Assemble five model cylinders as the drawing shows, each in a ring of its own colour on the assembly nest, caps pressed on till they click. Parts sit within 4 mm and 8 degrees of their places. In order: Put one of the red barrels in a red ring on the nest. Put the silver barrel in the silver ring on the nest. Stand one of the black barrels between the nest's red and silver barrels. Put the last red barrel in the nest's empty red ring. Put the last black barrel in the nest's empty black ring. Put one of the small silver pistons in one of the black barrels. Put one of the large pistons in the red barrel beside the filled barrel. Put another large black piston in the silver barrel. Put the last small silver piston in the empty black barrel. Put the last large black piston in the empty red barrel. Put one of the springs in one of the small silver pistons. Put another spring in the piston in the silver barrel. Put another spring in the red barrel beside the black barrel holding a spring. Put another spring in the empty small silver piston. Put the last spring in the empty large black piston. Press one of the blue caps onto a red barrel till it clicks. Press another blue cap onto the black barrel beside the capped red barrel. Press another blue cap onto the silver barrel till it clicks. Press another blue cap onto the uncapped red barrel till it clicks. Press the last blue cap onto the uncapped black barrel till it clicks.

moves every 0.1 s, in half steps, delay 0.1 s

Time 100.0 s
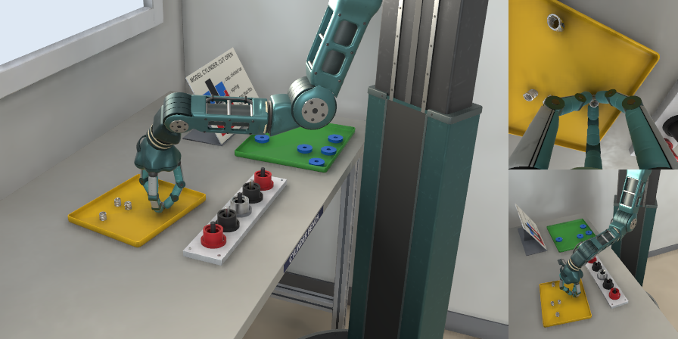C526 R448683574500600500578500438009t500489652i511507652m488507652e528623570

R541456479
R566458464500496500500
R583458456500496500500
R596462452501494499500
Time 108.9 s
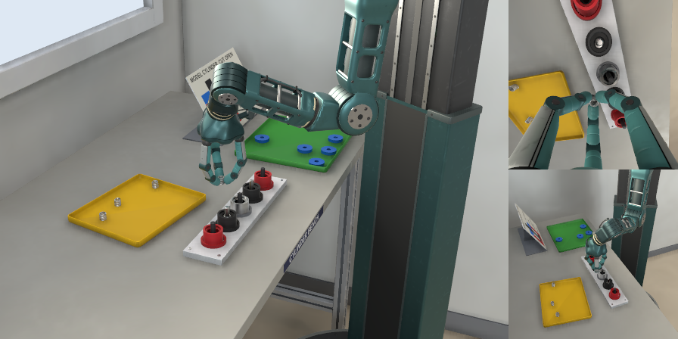C526 R484666571500600500532500405009t500488652i511506653m488507652e548627571

R541514496
R520512497500498497500
hold
hold
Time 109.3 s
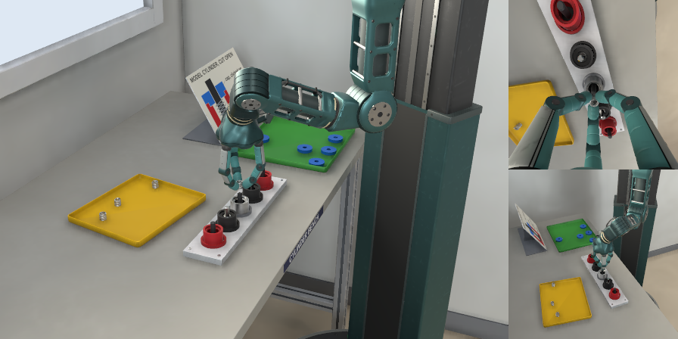C526 R492668570500600500533500406009t500488652i511506653m488507652e558627574

hold
R500508500
R500516500
R500522500
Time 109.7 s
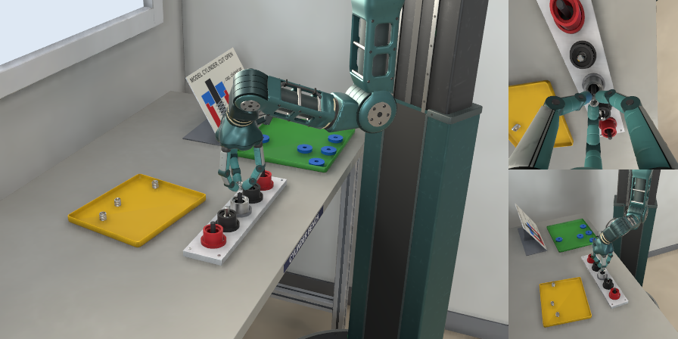C526 R492669570500600500534500406009t500488652i511506653m488507652e558627574

R500522500
R500524500
R500524500t500507496i489495493m511494493
R500516500i489495493
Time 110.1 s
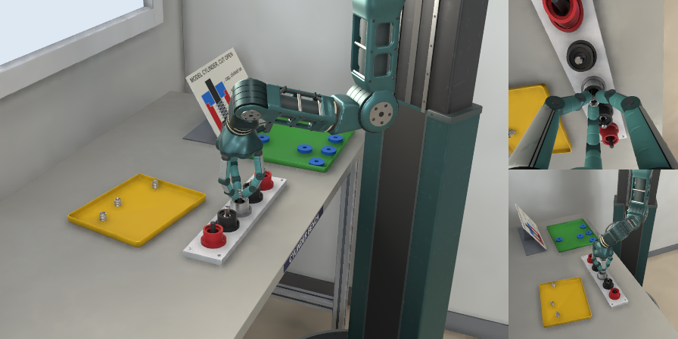C526 R492674570501600500534500406009t500488652i511506653m488507652e559627574

Ri489495493m512494493
Ri489495494m511494494
Ri489495494
Rt500506498i491496496m509496496
Rt500502499i497499499m503498499
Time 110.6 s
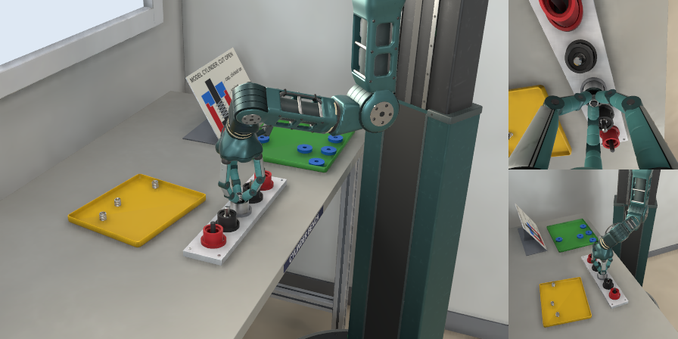C526 R492676570500600500534500406010t500488652i511506652m488507652e559627574

R500498500t500499500i501500500m499500500
Rt500499500i501501500
R500498500t500498499i501501499m498501499
Rt500498499i502501499
